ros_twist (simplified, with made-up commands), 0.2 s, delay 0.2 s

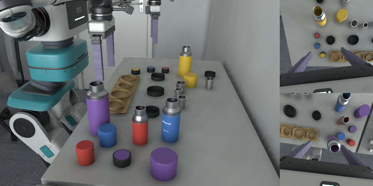R 312 -216 219, 0 0 -100, 2 -100 0, 128. L 419 300 215, 0 0 -100, 17 -99 0, 128. Base. Camera 552 -970 501, -15 89 -43, 99 16 0

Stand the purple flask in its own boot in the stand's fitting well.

right_twist: {linear: {x: -0.017, y: -0.036, z: -0.003}, angular: {x: 0.00, y: 0.00, z: 0.00}}
right_gripper: {position: 0.128}
left_twist: {linear: {x: 0.000, y: 0.000, z: 0.000}, angular: {x: 0.00, y: 0.00, z: 0.00}}
left_gripper: {position: 0.128}
cmd_vel: {linear: {x: 0.000, y: 0.000}, angular: {z: 0.00}}
